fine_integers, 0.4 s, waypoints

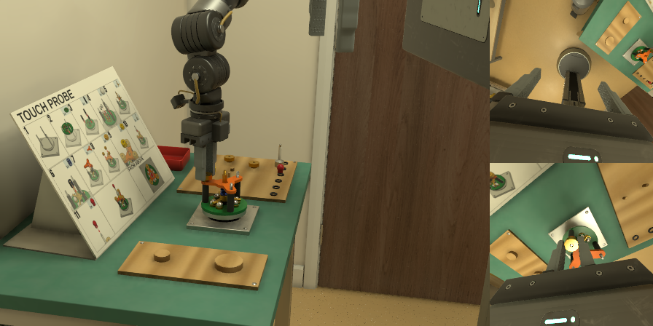R 465 -327 94, 0 0 -100, -66 -75 0, 24. L 366 127 452, 0 0 -100, 0 -100 0, 110. Camera 638 967 592, -18 -92 -34, -98 18 3
46539,-32695,9431,-29417,11021,-61,2414,36596,12664,45214,-31412,-16,10,11000

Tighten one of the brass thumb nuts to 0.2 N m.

46527,-32408,9410,-26566,16635,-44,1430,36552,12759,45223,-31421,-15,3,11000
